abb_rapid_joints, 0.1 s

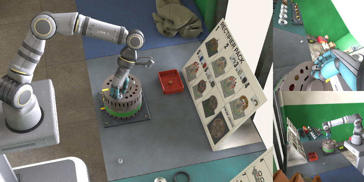R joints 137 -40 122 85 5 95 126, 435 -48 136, 0 0 -100, -78 -63 0, 21, tips 13 23 104, 20 56 105, 5 56 105. Torso joints 494. Base. Camera 315 -1001 1279, 12 64 -76, 98 -21 -2
MoveAbsJ [136.6,-40.4,121.8,85.2,4.6,95.4,125.8], vmax, fine, tool0;
g_MoveTo 20.7;
Set_thumb [12.7,23.1,104.2];
Set_index [19.6,56.5,105.1];
Set_middle [5.1,56.3,105.0];
Set_torso [494.0];
Set_base [0.0,0.0,0.0];

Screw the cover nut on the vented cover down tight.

MoveAbsJ [132.8,-37.0,121.0,88.2,0.1,91.8,121.0], vmax, fine, tool0;
g_MoveTo 21.0;
Set_thumb [12.3,23.5,104.2];
Set_index [19.5,56.5,105.1];
Set_middle [5.0,56.3,104.9];
